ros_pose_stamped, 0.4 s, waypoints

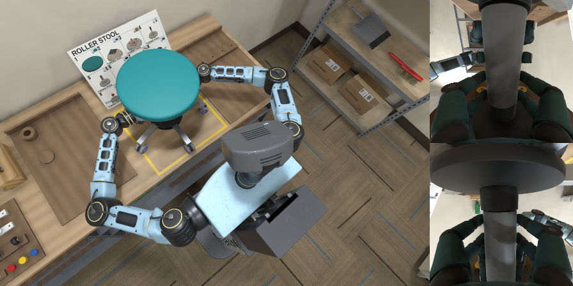R 520 -3 941, 0 97 -23, -100 0 0, 45, tips 19 -32 131, 19 29 130, -19 28 131, -19 -31 131. L 520 3 1008, 0 -100 0, 100 0 0, 45, tips 19 33 131, 19 -28 131, -19 -28 131, -19 33 131. Base. Camera 36 217 1861, 22 -29 -93, -63 -77 9
right_pose: {position: {x: 0.5201, y: -0.0028, z: 0.9414}, orientation: {x: -0.553, y: 0.557, z: 0.438, w: 0.437}}
right_gripper: {position: 0.0446}
right_thumb: {thumb_x: 0.0188, thumb_y: -0.0322, thumb_z: 0.1305}
right_index: {index_x: 0.0186, index_y: 0.0286, index_z: 0.1300}
right_middle: {middle_x: -0.0186, middle_y: 0.0283, middle_z: 0.1307}
right_ring: {ring_x: -0.0186, ring_y: -0.0315, ring_z: 0.1310}
left_pose: {position: {x: 0.5198, y: 0.0032, z: 1.0080}, orientation: {x: 0.500, y: 0.500, z: -0.500, w: 0.500}}
left_gripper: {position: 0.0447}
left_thumb: {thumb_x: 0.0190, thumb_y: 0.0325, thumb_z: 0.1305}
left_index: {index_x: 0.0186, index_y: -0.0284, index_z: 0.1308}
left_middle: {middle_x: -0.0186, middle_y: -0.0284, middle_z: 0.1309}
left_ring: {ring_x: -0.0186, ring_y: 0.0326, ring_z: 0.1311}
base: {forward: 0.0000, left: 0.0000, turn_left: 0.000}

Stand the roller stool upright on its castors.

right_pose: {position: {x: 0.5186, y: -0.0042, z: 0.9464}, orientation: {x: -0.553, y: 0.557, z: 0.439, w: 0.438}}
right_gripper: {position: 0.0298}
right_thumb: {thumb_x: 0.0185, thumb_y: -0.0063, thumb_z: 0.1229}
right_index: {index_x: 0.0186, index_y: -0.0026, index_z: 0.1182}
right_middle: {middle_x: -0.0186, middle_y: -0.0025, middle_z: 0.1182}
right_ring: {ring_x: -0.0186, ring_y: 0.0041, ring_z: 0.1180}
left_pose: {position: {x: 0.5184, y: 0.0034, z: 1.0121}, orientation: {x: 0.500, y: 0.500, z: -0.500, w: 0.501}}
left_gripper: {position: 0.0298}
left_thumb: {thumb_x: 0.0187, thumb_y: 0.0080, thumb_z: 0.1240}
left_index: {index_x: 0.0186, index_y: 0.0042, index_z: 0.1179}
left_middle: {middle_x: -0.0186, middle_y: 0.0040, middle_z: 0.1181}
left_ring: {ring_x: -0.0186, ring_y: -0.0036, ring_z: 0.1182}
base: {forward: 0.0001, left: 0.0001, turn_left: 0.000}
